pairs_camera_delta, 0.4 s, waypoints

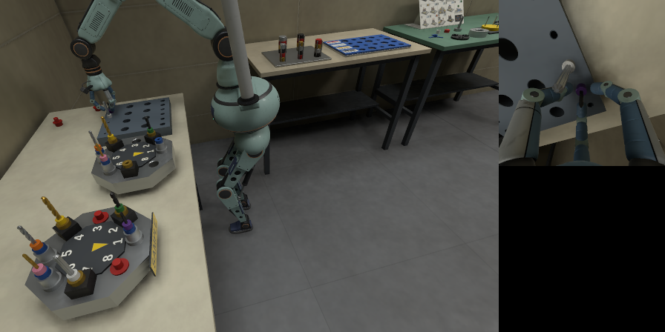R -623 -263 1169, 5 77 63, -77 -38 52, 31, tips 0 -24 146, 20 12 146, -21 12 146. Base. Camera 1437, -5 -77 -63

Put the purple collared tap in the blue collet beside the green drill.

position x=+1 y=+12 z=+10 rotation rx=+0.0 ry=-0.1 rz=+0.1 grip=+1 thumb thumb_x=+0 thumb_y=+0 thumb_z=+0 index index_x=+0 index_y=+0 index_z=+0 middle middle_x=+0 middle_y=+0 middle_z=+0 | base forward=-1 left=+0 turn_left=+0.0
